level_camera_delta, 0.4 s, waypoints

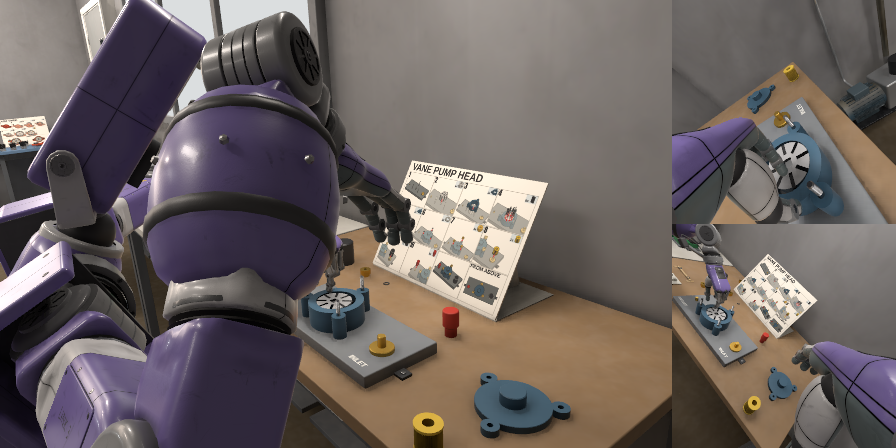R -3 193 474, 0 100 -1, 59 1 81, 96, tips 16 -32 111, 21 125 112, 4 125 113, -13 126 109. L -59 422 955, -1 100 2, -63 -2 77, 18, tips 15 -24 124, 15 -70 125, 6 -44 73, -10 -41 66. Base. Camera 517, -2 30 95, 100 7 0

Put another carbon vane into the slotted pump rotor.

R500500500t500500500i500500499m500501500 L444496576499450499499t500500500i500501500m500500502r500500500
